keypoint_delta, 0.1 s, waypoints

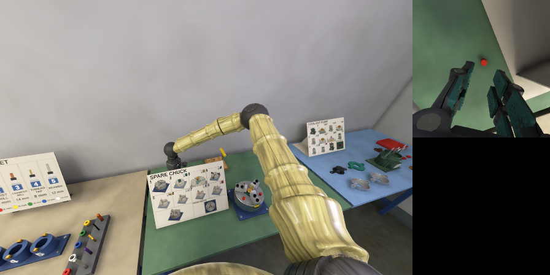R -200 738 614, 0 100 -2, -45 -1 -89, 34. Base. Camera 833, 0 57 82, 100 0 0

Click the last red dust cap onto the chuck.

R501532500496500501500500499 B500500500
